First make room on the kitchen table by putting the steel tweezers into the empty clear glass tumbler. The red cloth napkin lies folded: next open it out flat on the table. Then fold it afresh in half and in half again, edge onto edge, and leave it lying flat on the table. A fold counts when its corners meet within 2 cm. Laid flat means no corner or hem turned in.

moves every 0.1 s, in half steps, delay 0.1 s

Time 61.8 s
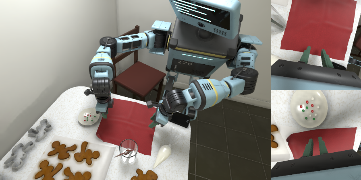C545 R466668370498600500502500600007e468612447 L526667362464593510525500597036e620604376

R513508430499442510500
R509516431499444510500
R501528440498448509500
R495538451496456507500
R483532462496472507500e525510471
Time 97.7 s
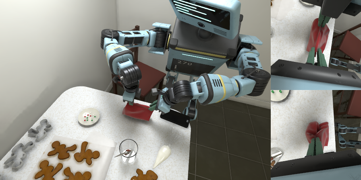C545 R499657380504599516529483594003e471601442 L524657373453583529529484594010e625608373

R482566450e529524451 L488564447504500498500
R482564450 L486562449
R484552457 L490552457
R486540470 L493540468
R493522484 L497522482
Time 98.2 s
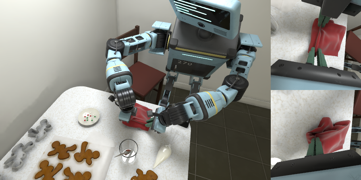C545 R496672368505598519529480594003e478608431 L521672361453583531529481594010e613619380

hold
hold
L503502497
hold
hold
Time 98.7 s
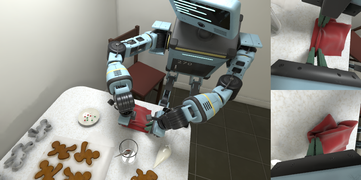C545 R496674366505598519529481594003e479608431 L520674359453583531529481594010e612620381

hold
R496502502500500500539 L501504498500500500530
hold
hold
R501502498 L502500501
hold
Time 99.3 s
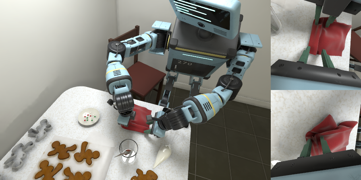C545 R495674367505598519529481594042e479609431 L521674359453583531529481594040e613620381

hold
R500498500 L501498498
R498482496 L508480494
R498464493 L518458489
R505454497497504503500 L536440489497500503500
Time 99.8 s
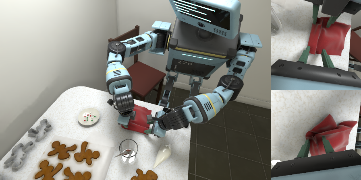C545 R495671366505598519529481594042e479607431 L522671358453583531528481594040e615617379

R513454506495510503500 L553434493495502506500
R521470515492518503500 L567440499492502512500
R526488525490522505500e478480531 L570454507491504513500
R532498533488524505500 L575458514491504516500e617472466
R537500537488528505500 L582456518490504518500e626470476
